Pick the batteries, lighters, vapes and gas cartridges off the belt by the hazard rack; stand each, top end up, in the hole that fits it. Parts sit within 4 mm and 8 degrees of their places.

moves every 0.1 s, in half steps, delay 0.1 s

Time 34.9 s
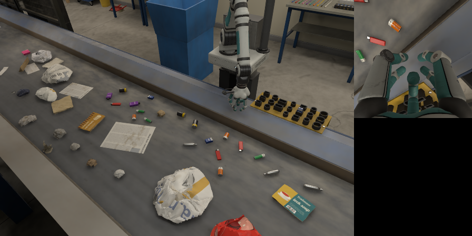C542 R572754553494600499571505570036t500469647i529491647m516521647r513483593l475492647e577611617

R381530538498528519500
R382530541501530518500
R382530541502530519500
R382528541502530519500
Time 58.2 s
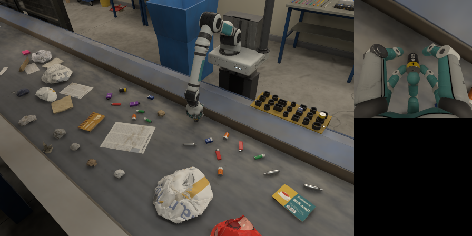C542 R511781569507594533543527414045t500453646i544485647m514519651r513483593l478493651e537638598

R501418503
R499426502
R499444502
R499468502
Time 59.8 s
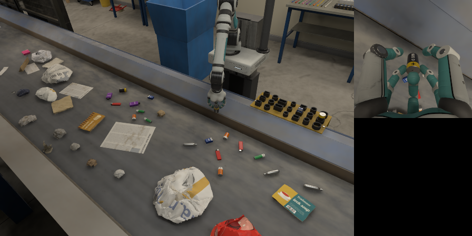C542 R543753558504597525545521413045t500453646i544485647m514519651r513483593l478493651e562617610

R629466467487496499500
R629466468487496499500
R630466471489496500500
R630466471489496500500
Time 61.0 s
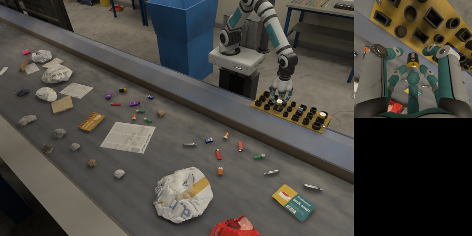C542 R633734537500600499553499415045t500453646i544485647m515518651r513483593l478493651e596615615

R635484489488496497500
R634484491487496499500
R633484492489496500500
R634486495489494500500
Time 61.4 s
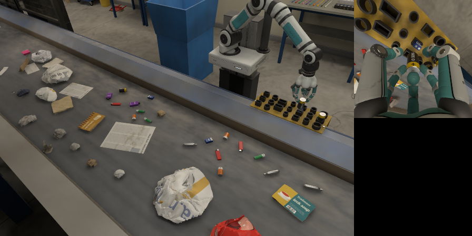C542 R662731534500600490556492417045t500453646i544485647m515518651r513483593l478493651e609621613

R629492497490494498500
R601506500490496498500
R565520501
R533532500
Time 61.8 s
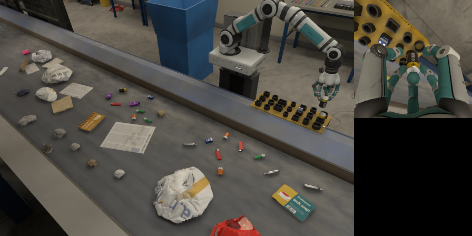C542 R689730533500599484559487420045t500453646i544485647m515518651r513483593l478493651e622631611

R512540499
R500544500
R497538503
R497520501
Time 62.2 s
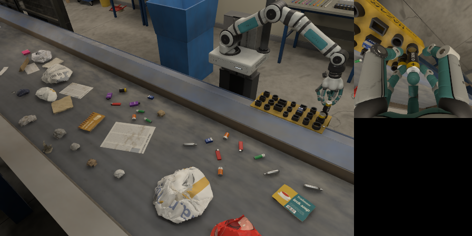C542 R694739532501599483559486420045t500453646i544485647m515518651r513483593l478493651e626636609

R497504501498500499500
hold
R497498503
Rt500511500i491503500
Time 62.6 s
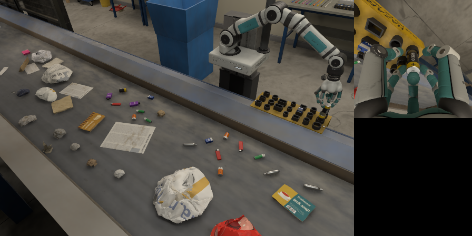C542 R694742532501598482559485421045t500453646i544485647m515518651r513483593l478493651e627637609

Rt500514501i492503501
Rt500514500i492503500
Ri491503499
hold
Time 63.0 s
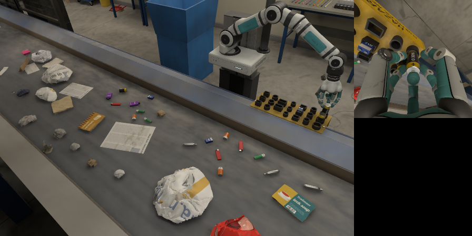C542 R694742532501598482559485421036t500466647i537488647m515518651r513483593l478493651e627637609

hold
Ri497501500
hold
hold
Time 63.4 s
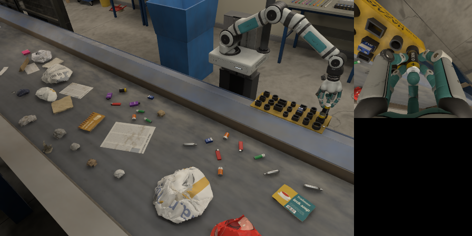C542 R694742532501598482559485421034t500470647i529490647m515518651r513483593l478493651e627637609

hold
R497498503498500499500
R497500503
R497502503
R499504502
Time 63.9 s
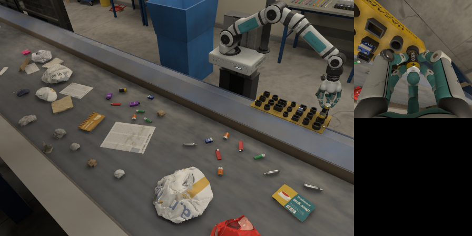C542 R694742533501598481559484421034t500470647i529491647m515518651r513483593l478493651e626636609

R499506502
R497510501
R497520503
R497526501
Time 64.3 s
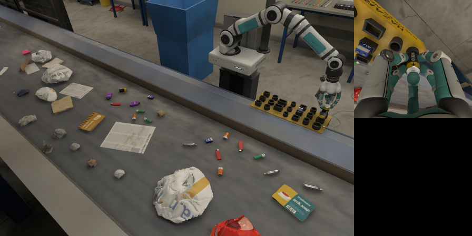C542 R694744533501598481559484421034t500470647i529491647m515518651r513483593l478493651e627637609

R499520502
R499510502
hold
hold
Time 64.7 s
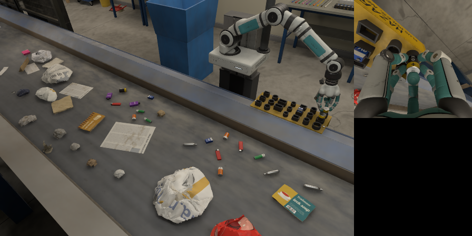C542 R694749533501598481559484421034t500470647i529491647m515518651r513483593l478492651e628639608

hold
Rt500485500i508497500m503504500l494498500
Rm504506500
Rt500487500i508497500l494498500
Ri509497500m502505499l494498499
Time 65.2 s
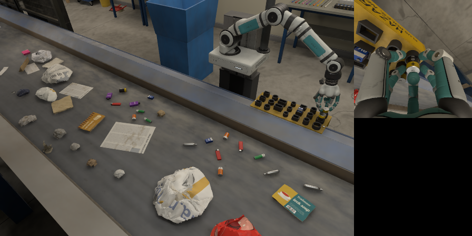C542 R694749533501598481559484421044t500458647i534489647m516521651r513483593l475491650e628639608

R497500501i508497500m502504499l496499499
Ri506498500m501503499l497500499
Rm501501498l500500498
Rm500500498
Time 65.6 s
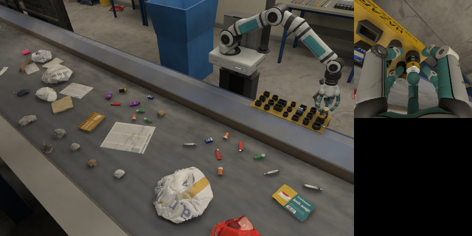C542 R694749533501598481559484421051t500453647i543486647m519526650r513483593l470490649e628639608

Rm499499498l501500498
Rm499499498
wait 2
R497474501
R496452500500498500500
R488450501500496500500
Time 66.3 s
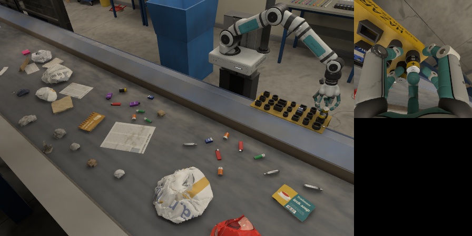C542 R694747533501598481559484421050t500453647i544485647m518524647r513483593l471490647e627639608

R476464500502492501500
R449474492504482500500
R419482485509472500500
R389494483513464501500
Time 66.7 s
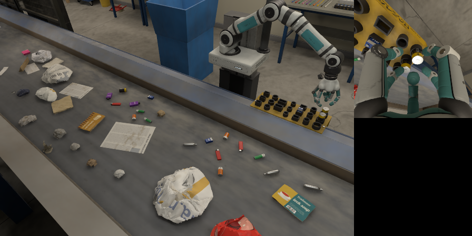C542 R688739532503598483565485425050t500453647i544485647m518524647r513483593l471490647e623633609

R371506483514456504500
R365514483515454507500
R364516484515454507500
R365516487514454508500
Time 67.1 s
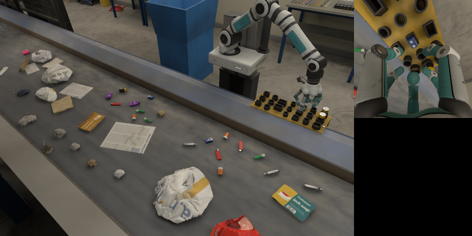C542 R662740528504600494585493447050t500453647i544485647m518524647r513483593l471490647e610627606

R366516490513452510500
R368520491512452512500
R367524492511454514500
R368530495511454514500
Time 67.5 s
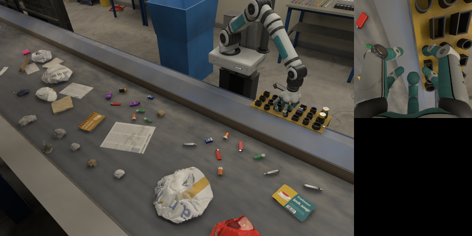C542 R633744526498600504598503480050t500453647i544485647m518524647r513483593l471490647e600626602

R372534497509454515500
R373540499506454516500
R372542501506454516500
R374542502506456516500
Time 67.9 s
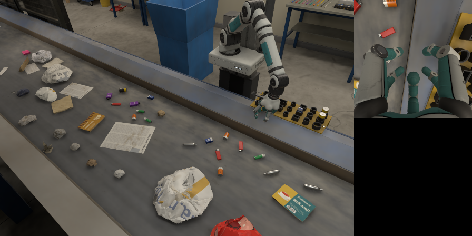C542 R605752525486599508598513515050t500453647i544485647m518525647r513483593l471490647e592627598

R376544503503456517500
R374546506501454518500
R374544506499454517500
R376544507499454517500
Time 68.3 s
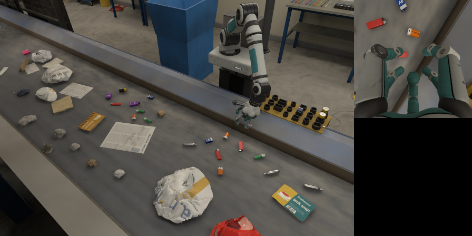C542 R576762525473596505586522547050t500453647i544485647m518525647r513483593l471490647e584630594

R377544510497454516500
R392540510495460515500
R410534510496466514500
R436526506496474509500
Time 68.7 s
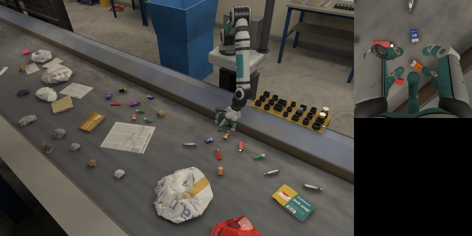C542 R550771526462592494564530571050t500453647i544485647m518525647r513483593l471490647e574632592

R458516505496482505500
R480506504
R494502504
hold
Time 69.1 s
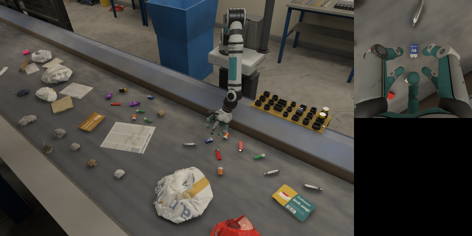C542 R540776527460591487552534579050t500453647i544485647m518525647r513483593l471490647e569633591

R501498503500500500500
hold
hold
R499498502
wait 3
R486514498
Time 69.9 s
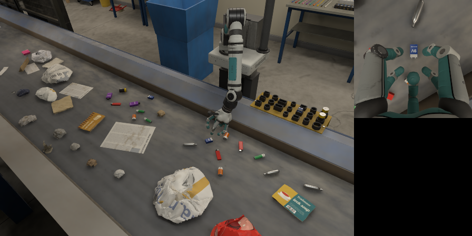C542 R539776527460591487552534579050t500453647i544485647m518525647r513483593l471490647e569633590

R469534495
R463550494
R468554494
R481546498
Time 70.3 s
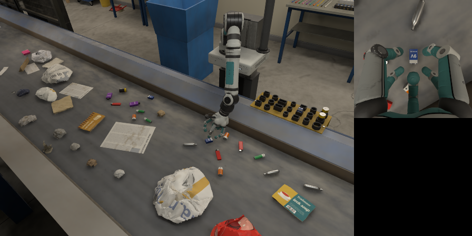C542 R534783526460591487552534579050t500453647i544485647m518525647r513483593l471490647e566639587

R496534500
R499522502
R498514504
R499506502
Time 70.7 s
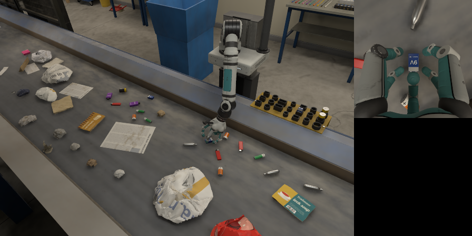C542 R532791525460591487552534579050t500453647i544485647m518525647r513483593l471490647e564645583

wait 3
Rm499499500l502501500
hold
hold
Rm499499500l502501500
Rm499499500
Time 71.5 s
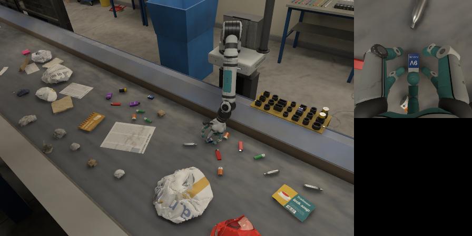C542 R532792525460591487552534579049t500453647i544485647m517523647r513483593l473491647e564646582

Rm499498500l502501500
hold
Rl502500500
Rm499499500l502500500
Rm499499500
Rm499499500l502501500
Rm499499500
Rm499499500l502501500
Rm499499500
Rm499498500l502501500
hold
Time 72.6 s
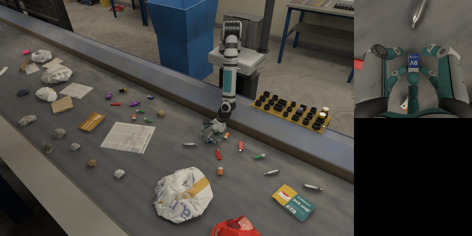C542 R532792525460591487552534579046t500453647i544485647m514520647r513483593l479493647e564646582

Rl502501500
Rm499499500
Rm499499500l502500500
Rl502500500
Rm499499500
Rl502501500
hold
hold
Rm498499500
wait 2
R500502504m499499500l502501500
R498504504
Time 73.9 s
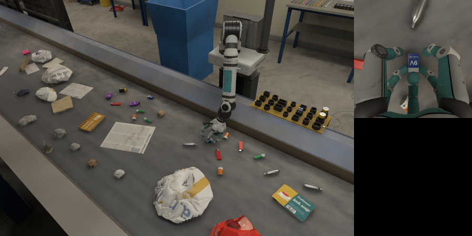C542 R532792525460591487552534579044t500453647i544485647m513518647r513483593l481494648e564646582

R497494503
R493482501
R486472498
R480470495501502498500
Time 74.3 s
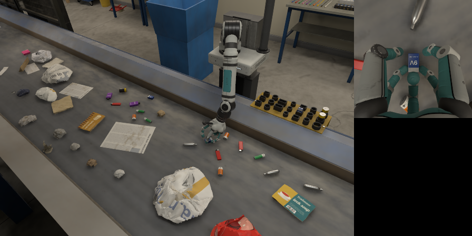C542 R531791525460591487552534579044t500453647i544485647m513518648r513483593l482494648e564645583

R476474496
R474480495
R476486494
R480488495
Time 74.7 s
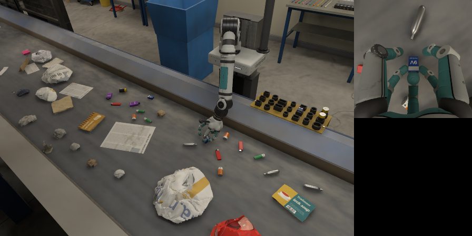C542 R526786523461591488552533578044t500453647i544485647m513518648r513483593l482494648e561643585

R489472500
R496448500
R499428502
R500418504
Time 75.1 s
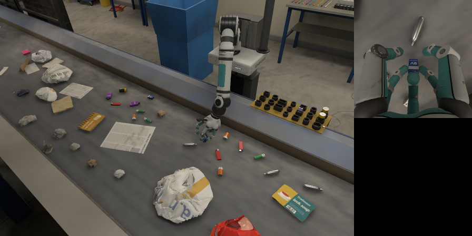C542 R523780522461591488552533578044t500453647i544485647m513518648r513483593l482494648e560639587

R500426504
R501444503501500498500
R499470502
R499488502
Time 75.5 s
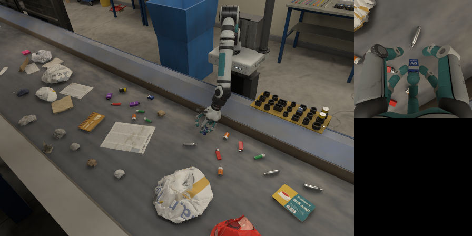C542 R524765522461591487552533578044t500453647i544485647m513518648r513483593l482494648e562630595

hold
hold
R523492502501496498500
R551486499502492496500
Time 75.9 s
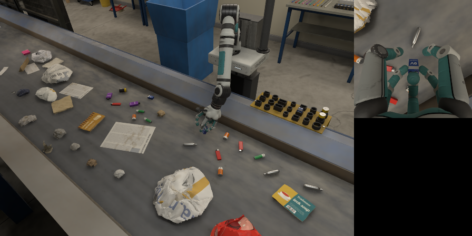C542 R524764522461591488553533578044t500453647i544485647m513518648r513483593l482494648e562629595

R580480497503490493500
R599476499503488488500
R615470499504486486500
R622468503507484484500
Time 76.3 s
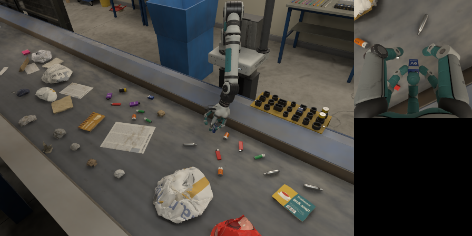C542 R540761521467593487548529583044t500453647i544485647m513518648r513483593l482494648e568626597

R625468504507482484500
R627468505507482484500
R628468508510482483500
R626466507510482483500
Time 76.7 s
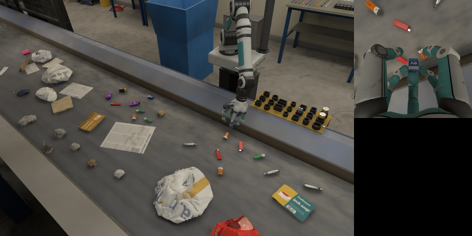C542 R564755521477597488541521589044t500453647i544485647m513518648r513483593l482494648e578622602

R625466506510482483500
R627466505510484483500
R628466503511482485500
R628468503511482485500
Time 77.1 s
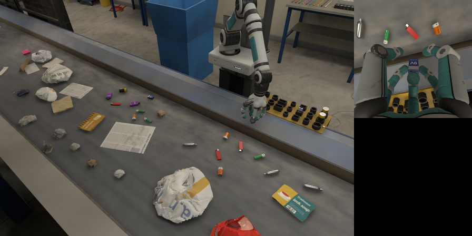C542 R591748522490599493531510595044t500453647i544485647m513518648r513483593l482494648e586620604

R628468503511482485500
R628470503513484486500
R627472505513484486500
R626476509513484486500
